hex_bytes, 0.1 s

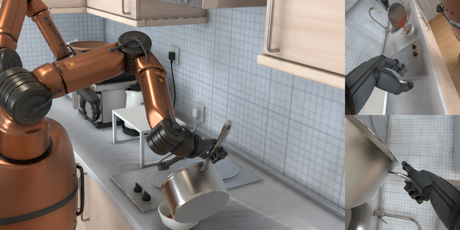R 145 519 1094, 67 73 -8, 36 -23 90, 0, tips 54 81 67, 19 35 53, 4 35 50, -10 35 46. L -295 548 1570, 0 100 0, -86 0 51, 24, tips 13 -21 104, 20 -58 105, 5 -57 105, -8 -34 55. Camera 776, 0 32 95, 100 -1 0

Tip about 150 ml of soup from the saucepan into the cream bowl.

80B8097FE8077F07F1FFF800800800800800800800800800800800800800800800800800800B35800800800800800800800800800800800800
